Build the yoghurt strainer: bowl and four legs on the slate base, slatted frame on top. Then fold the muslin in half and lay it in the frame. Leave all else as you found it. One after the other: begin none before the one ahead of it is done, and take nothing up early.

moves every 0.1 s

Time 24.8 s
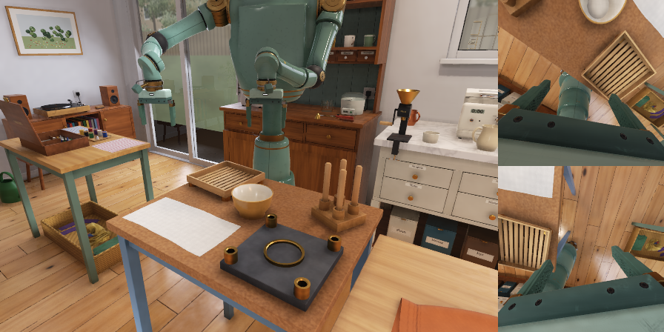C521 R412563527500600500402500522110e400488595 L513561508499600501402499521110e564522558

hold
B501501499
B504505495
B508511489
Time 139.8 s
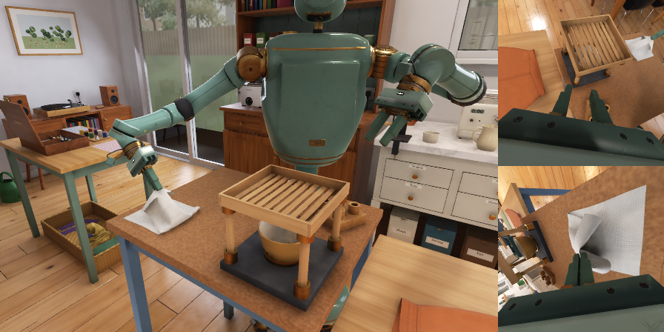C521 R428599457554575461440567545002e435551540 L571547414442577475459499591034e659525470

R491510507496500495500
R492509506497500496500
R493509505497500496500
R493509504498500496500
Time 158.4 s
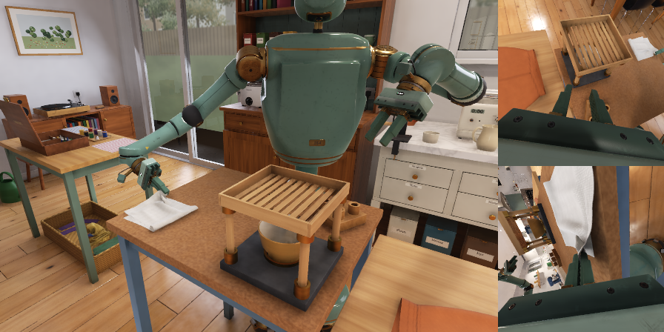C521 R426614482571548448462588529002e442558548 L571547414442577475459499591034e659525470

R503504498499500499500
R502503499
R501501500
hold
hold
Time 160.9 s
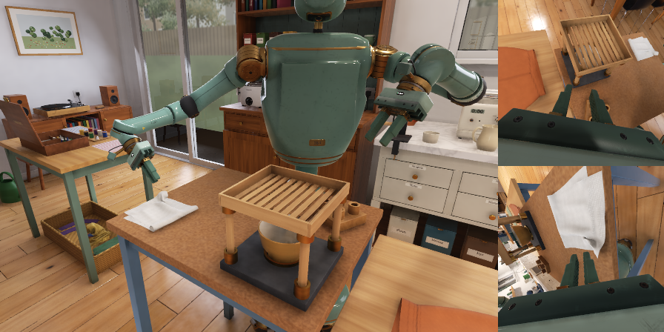C521 R419601482557571458444571542011e438550555 L571547415442577475459499591034e659525470

hold
hold
R500500497502500503500
R500501493504500506500
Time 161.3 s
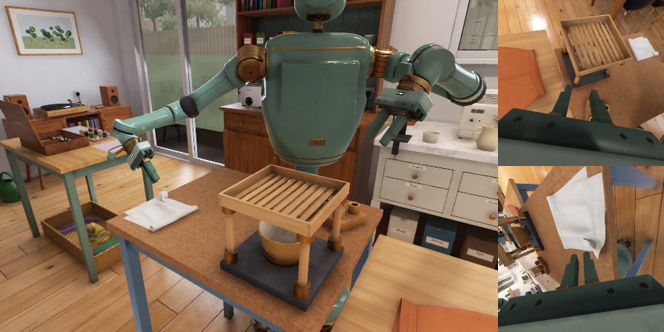C521 R418602481555573460442569544011e438550555 L571547415442577475459499591034e659525470

R501502490506500508500
R500503488507500510500
R500504486507500511500
R501504485508500512500
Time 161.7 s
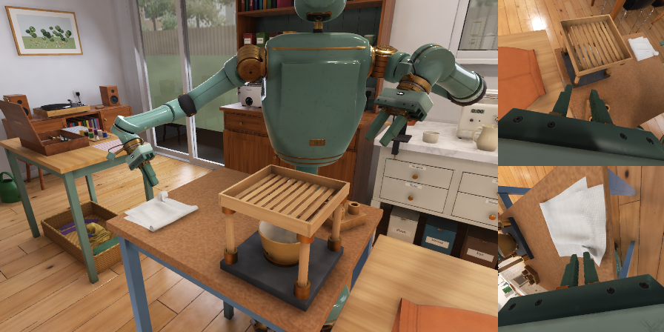C521 R419603476544584468433555550011e436548553 L571547415442577475459499591034e659525470

R501504485509500513500
R500504484509500514500
R500504484509500514500
R499503483509500513500
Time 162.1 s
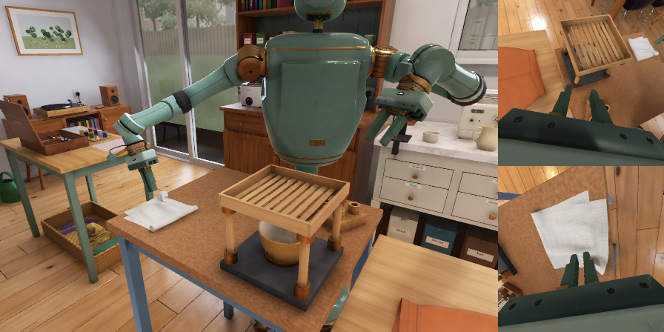C521 R419605470529593479425536556011e432544547 L571547414442577475459499591034e659525470

R499503484509500513500
R500503485509500513500
R500504487509500512500e495492477
R499506489507500511500e498497478
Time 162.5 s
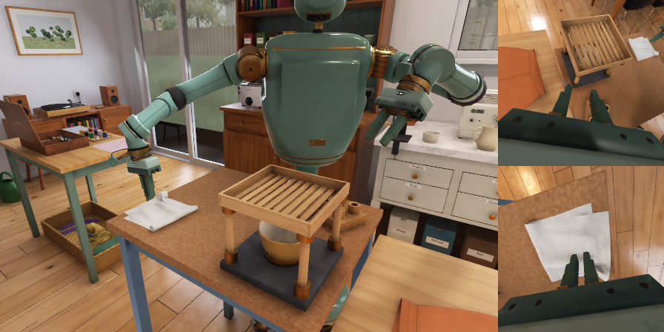C521 R418607463509599494420511559011e429539537 L571547414442577475459499591034e659525470

R499512491505500508500
R500517492503500505500
R501518494502500503500
R500515496501500503500
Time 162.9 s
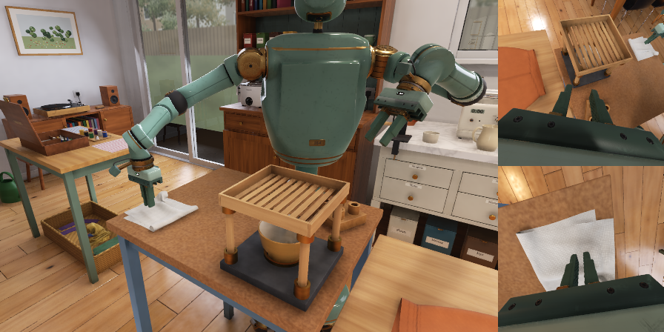C521 R418614460502600499420502560011e430542530 L571547414442577475459499591034e659525470

R500512497501500502500
R500508498501500502500
R500504499
hold
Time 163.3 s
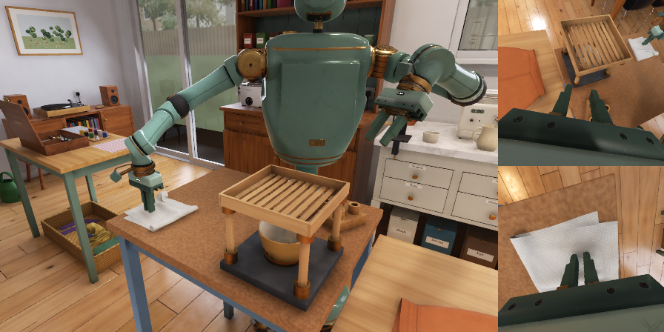C521 R418617459500600500420500560011e432545528 L571547414442577475459499591034e659525470

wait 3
R500501500
R501502500
R501503501
R501503501
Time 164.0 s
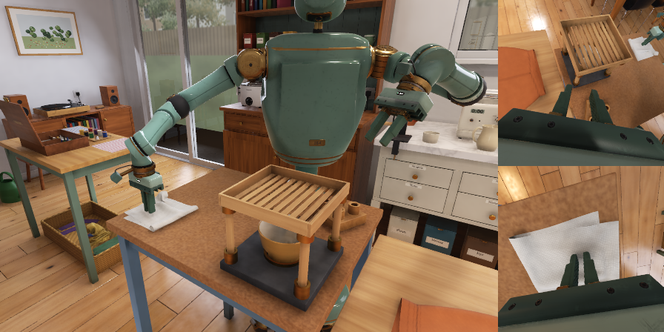C521 R418618459500600500420500560011e432545528 L571547414442577475459499591034e659525470

hold
R500500500
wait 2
R500500500
R501501499
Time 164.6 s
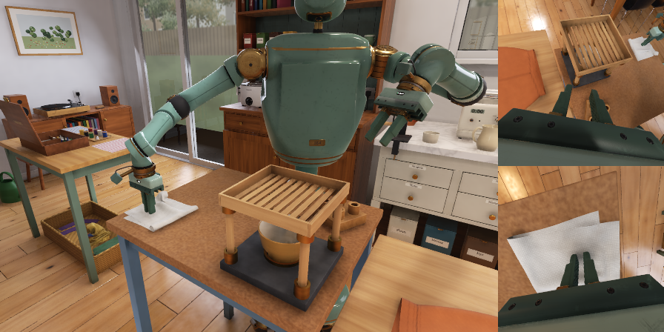C521 R418618459500600500420500560011e432546527 L571547414442577475459499591034e659525470

R501501498
R501500498
R502500497
R504500496
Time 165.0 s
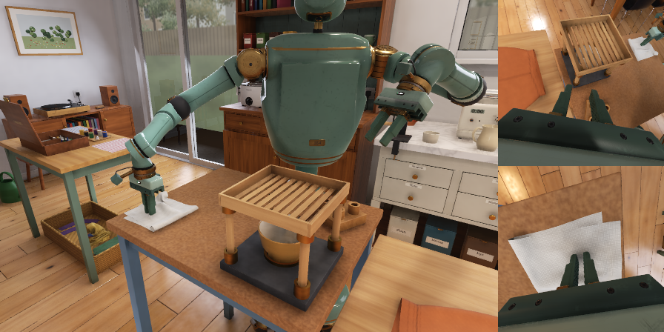C521 R418619458500600500420500560011e433546526 L571547414442577475459499591034e659525470

R504500494
R504499493
R505499493
R505500493
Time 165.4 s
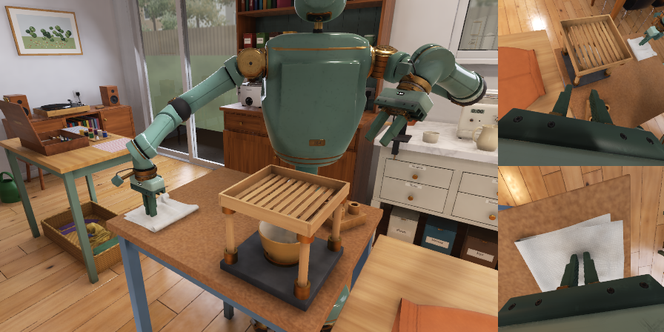C521 R420619455500600500420500560011e434547524 L571547414442577475459499591034e659525470

R504501494
R504500495
R503500496
hold
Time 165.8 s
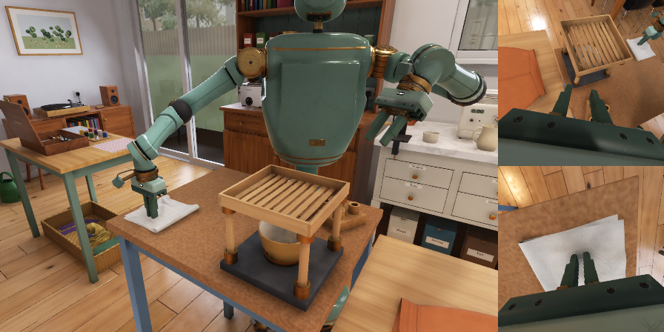C521 R422619453500600500420500560011e435549522 L571547414442577475459499591034e659525470

R500500499
hold
hold
R500496500
R500492500
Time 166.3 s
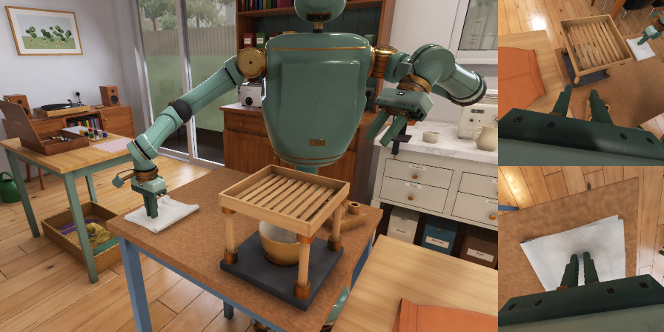C521 R422618452500600500420500560011e435548522 L571547414442577475459499591034e659525470

R500487499
R502485497
R506487490
R510492483
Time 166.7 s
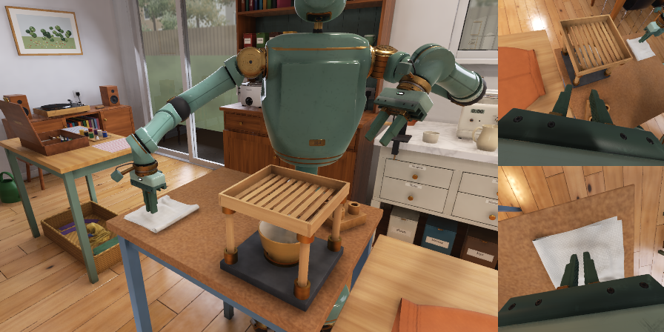C521 R423613451500600500420500560011e434546521 L571547415442577475459499591034e659525470

R513496479
R514499477
R514499476
R513500477
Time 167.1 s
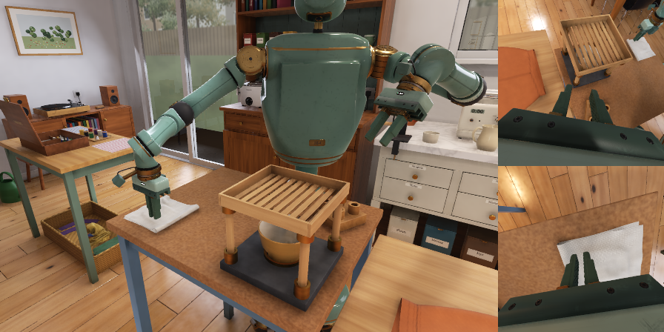C521 R429612440500600500420500560011e438549512 L571547414442577475459499591034e659525470

R511500480
R509499483
R507498487
R506499491
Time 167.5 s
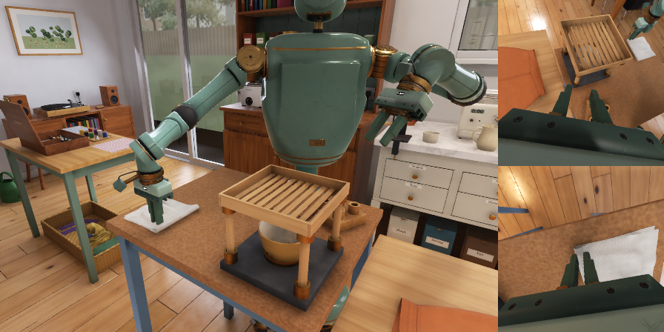C521 R432612433500600500420500560011e442551504 L571547414442577475459499591034e659525470

R503499495
hold
R500499500
hold
R500500501500500500517
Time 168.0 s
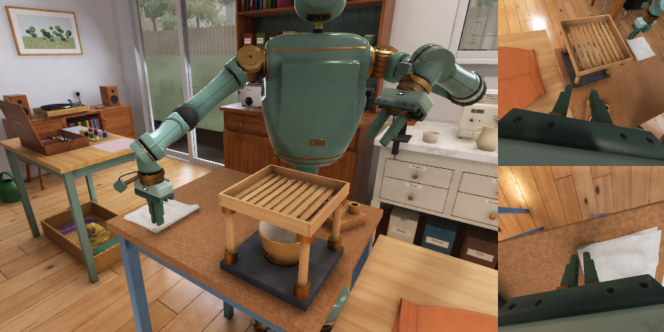C521 R433612432500600500420500560011e443551503 L571547414442577475459499591034e659525470

R500504501
R500508501
R500510501
R499510501
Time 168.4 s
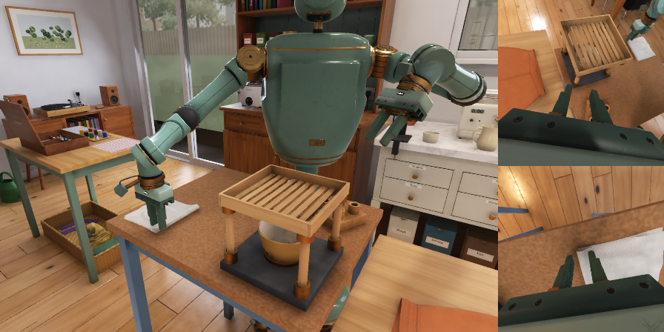C521 R433615432500600500420500560028e444552503 L571547414442577475459499591034e659525470

R499510501
R500509501
R501506500
R500504500
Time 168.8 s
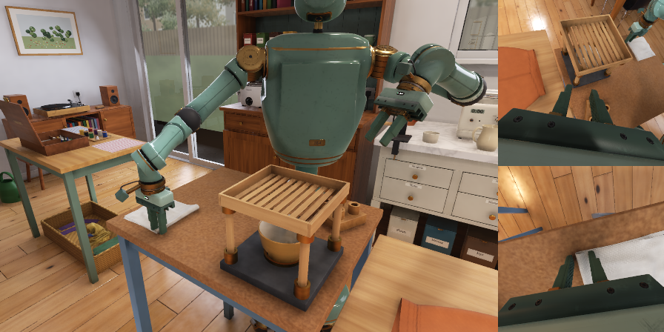C521 R433619432500600500420500560028e445553502 L571547414442577475459499591034e659525470

hold
hold
hold
R500501501500500500497
hold
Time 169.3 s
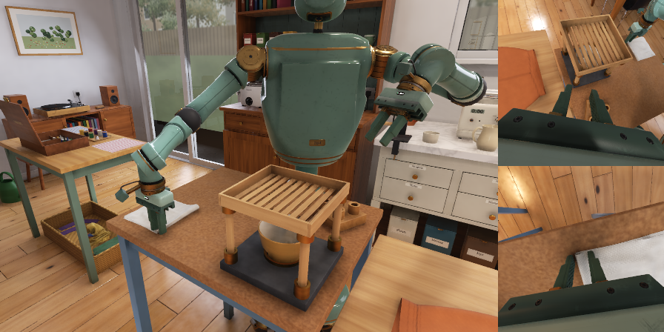C521 R432619432500600500420500560026e445553502 L571547415442577475459499591034e659525470

R500501500499500500497
hold
R500501500500500499497
hold
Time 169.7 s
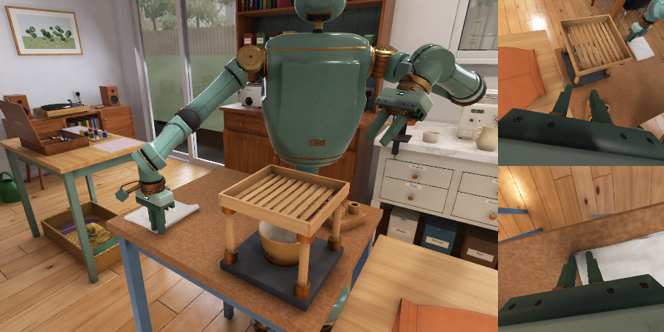C521 R432619432500600500420500560019e445553503 L571547415442577475459499591034e659525470

R500501500500500500497
hold
R500501500500500500497
hold
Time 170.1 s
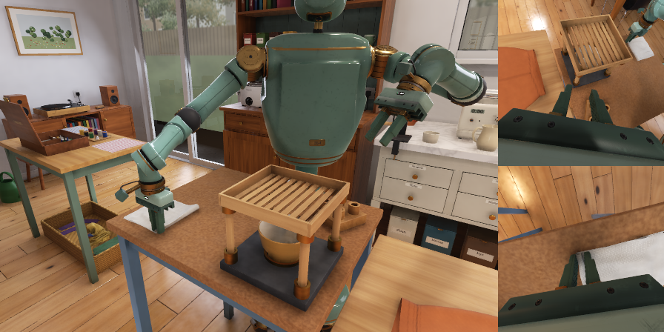C521 R432619432499600500420500560014e445553502 L571547415442577475459499591034e659525470

R501501500500500499497
hold
R500501500500500500497
hold
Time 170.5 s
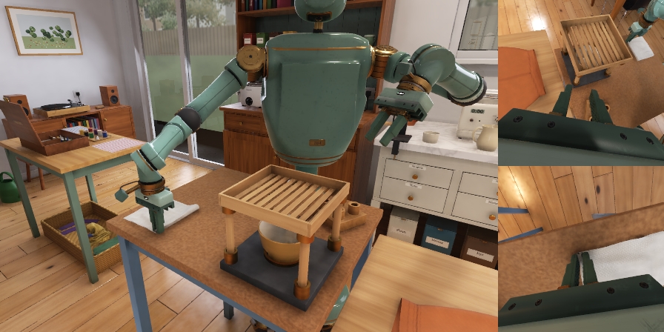C521 R432619432500600500420500559008e445553502 L571547415442577475459499591034e659525470

R500501501500500500497
hold
hold
hold
R499501502
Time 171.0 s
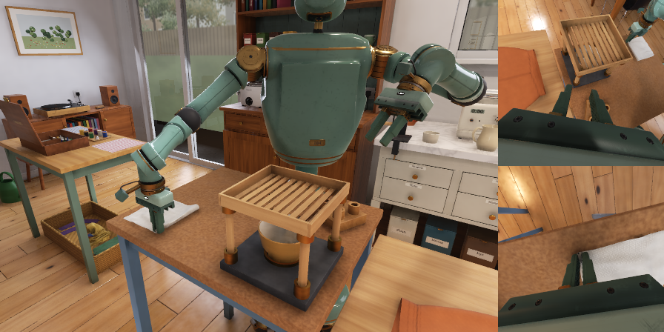C521 R432619432500600500420500559007e445553502 L571547414442577475459499591034e659525470

R498501502
R498500503
R498500503
R498501502
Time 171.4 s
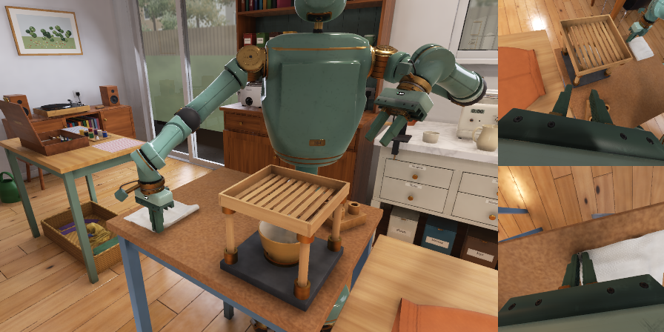C521 R432619433500600500420500559007e445553503 L571547414442577475459499591034e659525470

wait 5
R500501501500500500497
hold
hold
hold
hold
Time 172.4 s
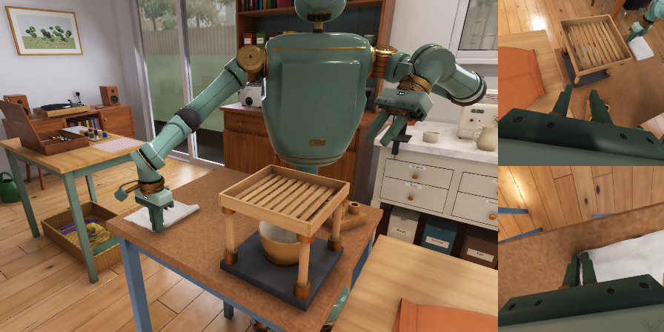C521 R432619433500600500420500560007e445553503 L571547414442577475459499591034e659525470

R499497501499500501500
R499492501497500502500
R500488500496500503500
R501486500495500503500
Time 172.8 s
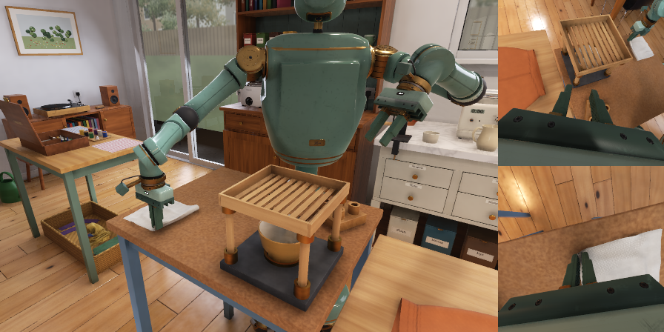C521 R432615433497600495420500560006e443552506 L571547415442577475459499591034e659525470

R501482500494500504500
R502480501493500505500
R502478500493500505500e491496515
R502478500493500505500
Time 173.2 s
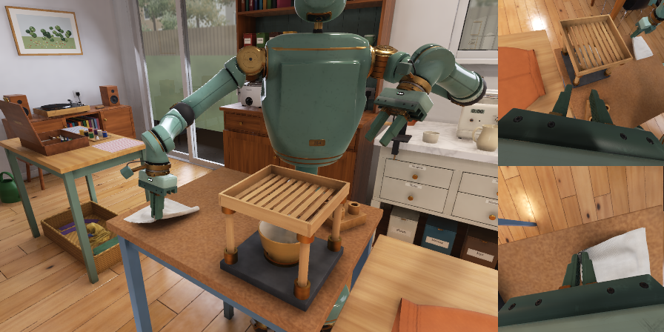C521 R432607433489598485420500560006e439550512 L571547415442577475459499591034e659525470

R501481500493500504500
R500484501494500504500
R500491501
hold
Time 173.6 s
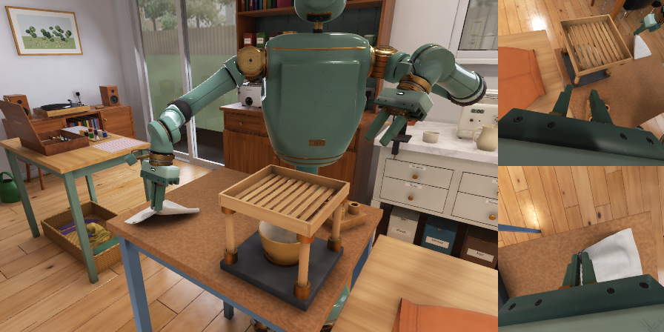C521 R432602433485597479420500560006e436548516 L571547415442577475459499591034e659525470

hold
hold
R502493500497498501500 L501498500
R503487499495497502500 L503497499
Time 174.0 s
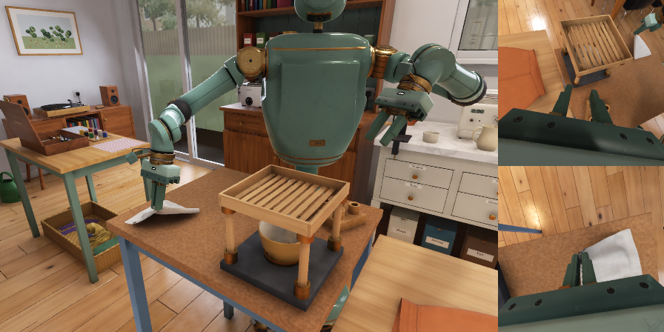C521 R433600433484596476419501558006e435548517 L571547414442577475459499591034e659525470

R504482499494496503500 L504496499
R505480498493495504500 L505495498
R507478497492495504500 L505495498
R507476496492494504500 L505495498
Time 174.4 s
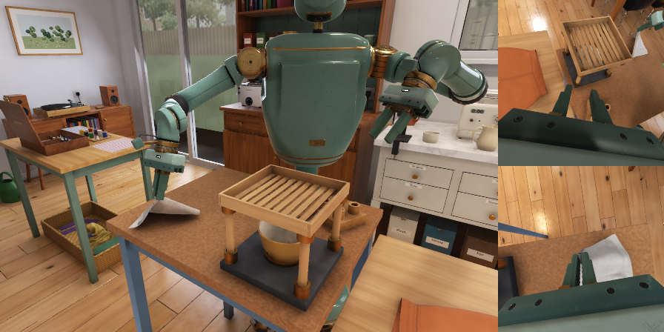C521 R435592431481592465415502552006e433544521 L573545413442577475459499591034e660524471

R508474496491494505500 L506495498
R508472497490494505500 L507495498
R509470497490493505500 L507494498
R509469495490493505500e495492509 L506493498
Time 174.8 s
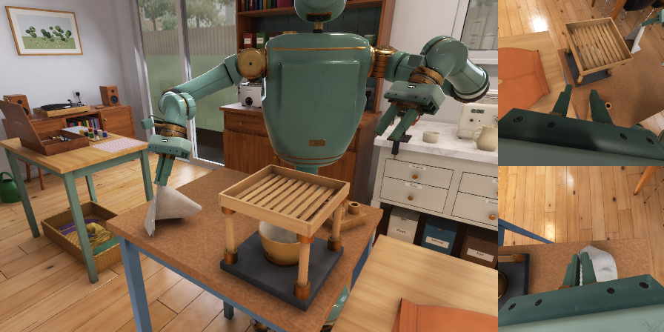C521 R438581430478586453411502545006e429539525 L575543412442577475459499591034e661523471

R509469492489493506500 L506493497
R510470490490493505500 L507493497
R512471488493491503500 L508492497
R512472486496490501500 L508492498
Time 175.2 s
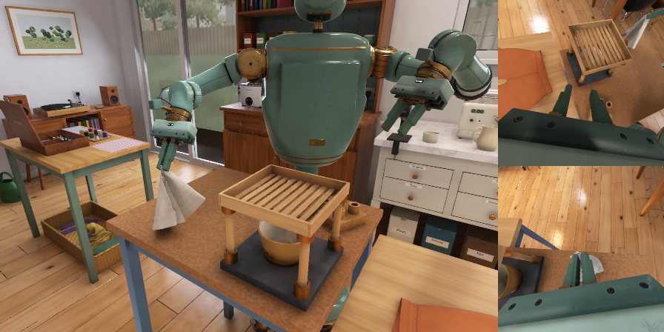C521 R443567425480577439405501532006e428537525 L579540411442577475459499591034e662521471

R513475484497489501500 L507493498
R515477482498489500500 L507493498
R516477481498489500500 L507493498
R516476481498489500500 L507494498
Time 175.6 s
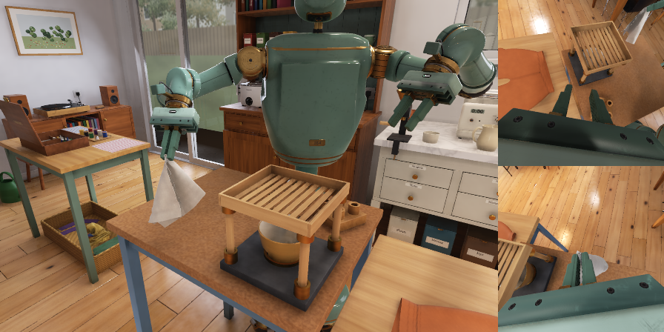C521 R449557417489575434401501517006e429535519 L581537410442577475459499591034e663520471

R516477482498490500500 L507494497
R515477482498490500500 L506494497
R514478483498490500500 L505495498
R513478483498490500500 L504495498
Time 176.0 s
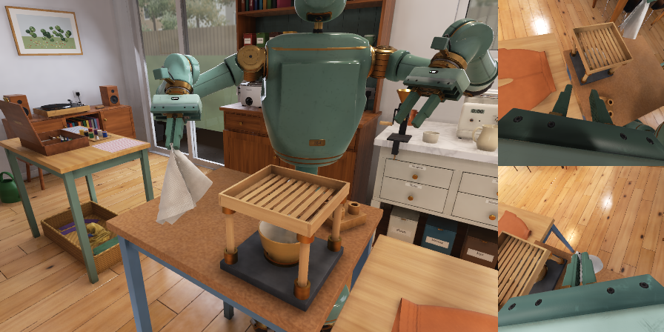C521 R455548409499573432400501502006e432536510 L584535409442577475459499591034e663518472

R513480485498491500500 L504496498
R512482487498492500500 L504497499
R511484488498494500500 L504497499
R509486489499494500500 L504496499
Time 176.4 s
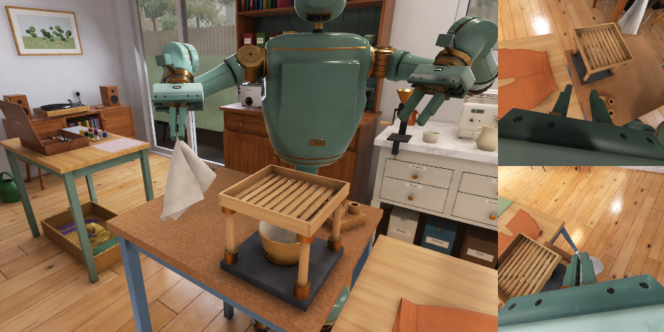C521 R460541404507572430400501491006e435536503 L586534408442577475459499591034e664518472

R508488491499495500500 L504496499
R507489492499496500500 L503496499
R505492494499497500500 L503496499
R504494497499497500500
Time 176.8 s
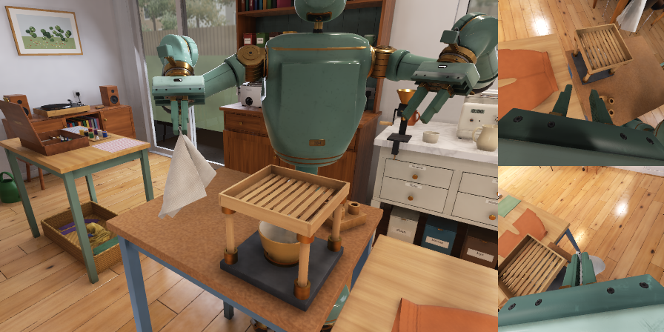C521 R462537400511571430401501485006e437535498 L587532407442577475459499591034e664517472

R502497499 L501499500
R500498500
hold
hold
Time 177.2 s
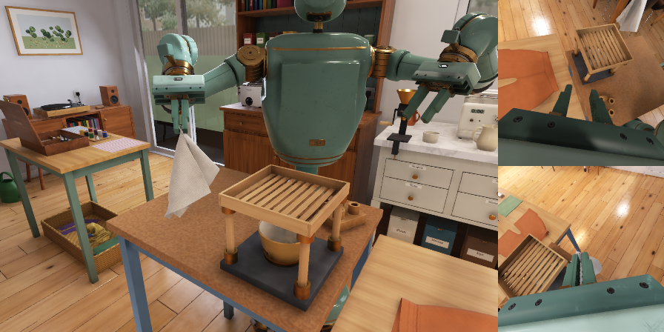C521 R463537400512571430401501485006e437535497 L587532407442577475459499591034e664517472

hold
hold
R500499501
hold
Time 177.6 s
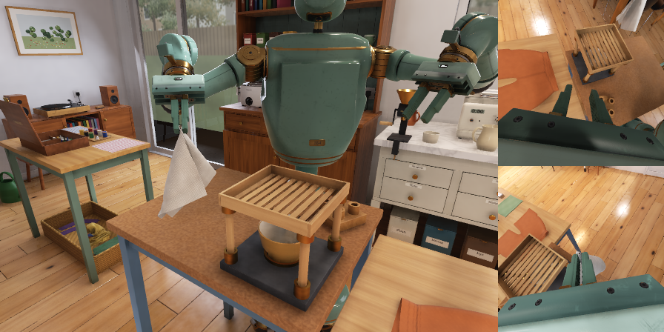C521 R463537400512571430401501485006e437535497 L587532407442577475459499591034e664517472

hold
hold
hold
hold
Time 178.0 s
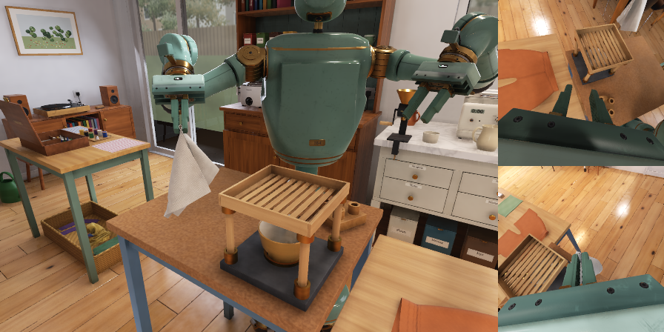C521 R463537400511571430401501485006e437535497 L587533407442577475459499591034e664517472

hold
hold
hold
hold
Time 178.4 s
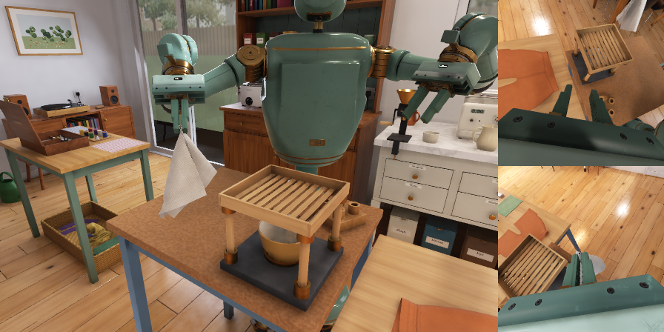C521 R463537400511571430401501485006e437535497 L587533407442577475459499591034e664517472

hold
hold
hold
hold
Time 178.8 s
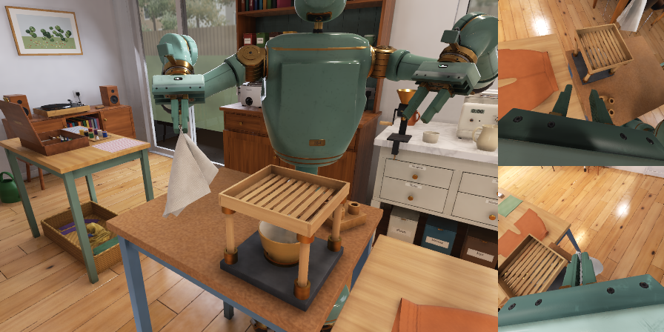C521 R463537400511571430401501485006e437535497 L587533407442577475459499591034e664517472

hold
hold
hold
hold
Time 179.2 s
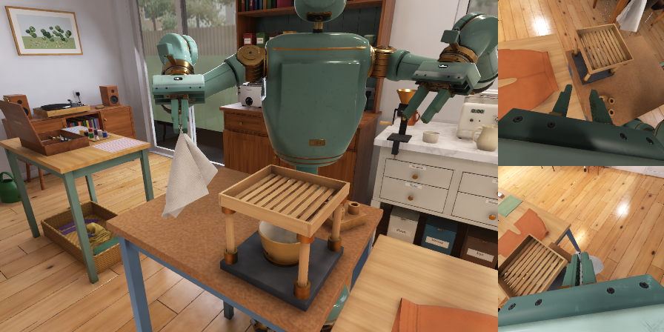C521 R463537400511571430401501485006e437535497 L587533407442577475459499591034e664517472

hold
hold
hold
hold
